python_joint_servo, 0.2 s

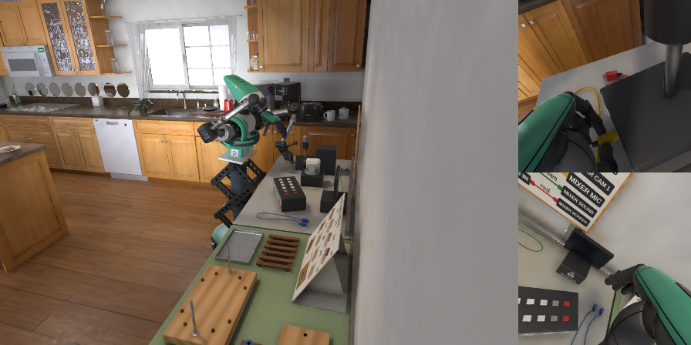R joints 33 102 11 103 102 -87 15, 407 -435 420, 0 0 -100, 100 0 0, 96, tips 15 -12 123, 21 106 124, 4 106 125, -13 107 122, -28 104 102. L joints 110 19 -127 123 82 -97 -149, 353 141 35, 34 7 -94, 21 -98 0, 3, tips 18 -34 106, 18 -59 108, 7 -45 63, -10 -42 56, -22 -42 51. Torso joints 254. Base. Camera 951 -2034 899, -34 86 -38, 93 36 -3
right.servo_j([0.582, 1.784, 0.186, 1.793, 1.776, -1.527, 0.256])
right.gripper.move(0.096)
right.move_thumb(0.015, -0.012, 0.123)
right.move_index(0.021, 0.106, 0.124)
right.move_middle(0.004, 0.106, 0.125)
right.move_ring(-0.013, 0.107, 0.122)
right.move_little(-0.028, 0.104, 0.102)
left.servo_j([1.918, 0.328, -2.218, 2.143, 1.440, -1.692, -2.604])
left.gripper.move(0.003)
left.move_thumb(0.018, -0.034, 0.106)
left.move_index(0.018, -0.059, 0.108)
left.move_middle(0.007, -0.045, 0.063)
left.move_ring(-0.010, -0.042, 0.056)
left.move_little(-0.022, -0.042, 0.051)
torso.move(0.254)
base.move(0.000, 0.000, 0.000)

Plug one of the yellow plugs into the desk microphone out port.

left.servo_j([1.916, 0.326, -2.219, 2.142, 1.439, -1.692, -2.603])
left.gripper.move(0.005)
left.move_thumb(0.018, -0.032, 0.105)
left.move_index(0.018, -0.061, 0.107)
left.move_little(-0.021, -0.042, 0.051)
